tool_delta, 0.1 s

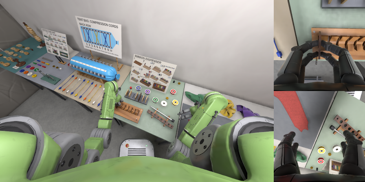R 385 658 202, 0 100 0, -100 0 0, 126, tips 18 -74 147, 18 74 147, -18 74 147, -18 -74 147. L -175 757 357, 0 100 0, 92 0 -40, 0, tips 18 8 144, 18 -7 144, -18 -7 144, -18 8 144. Base. Head 0 57. Camera 825, 0 84 54, 100 0 0

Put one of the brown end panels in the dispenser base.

R500500500 L499500501500499500500t500501500i500499500m500499500r500501500 B500500500 E499500
